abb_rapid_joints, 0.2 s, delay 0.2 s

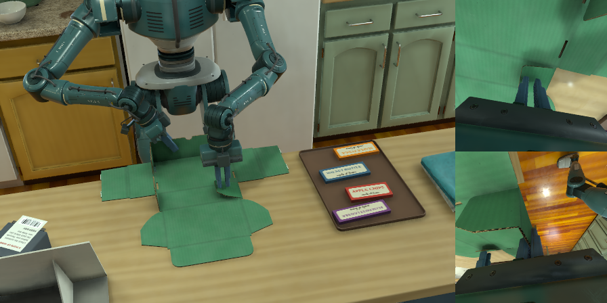R joints 50 44 -71 113 72 -63 -30, 392 -63 910, 4 50 -86, -100 -1 -5, 2. L joints 63 8 -65 58 52 -88 44, 580 58 896, 10 0 -99, -1 100 0, 12. Torso joints 464. Base. Camera 1850 -114 1938, -80 12 -59, 18 98 -4
T_ROB_R: MoveAbsJ [50.3,43.7,-71.3,113.0,72.2,-63.1,-29.8], vmax, fine, tool0;
T_ROB_R: g_MoveTo 2.4;
T_ROB_L: MoveAbsJ [62.7,7.6,-64.7,57.7,52.0,-87.6,44.2], vmax, fine, tool0;
T_ROB_L: g_MoveTo 12.0;
Set_torso [464.4];
Set_base [0.0,0.0,0.0];

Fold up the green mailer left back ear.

T_ROB_R: MoveAbsJ [50.4,43.7,-71.3,112.8,72.4,-63.2,-30.2], vmax, fine, tool0;
T_ROB_R: g_MoveTo 0.0;
T_ROB_L: MoveAbsJ [70.1,6.9,-60.4,51.5,57.9,-97.7,37.9], vmax, fine, tool0;
T_ROB_L: g_MoveTo 35.0;
Set_base [0.0,0.1,0.0];
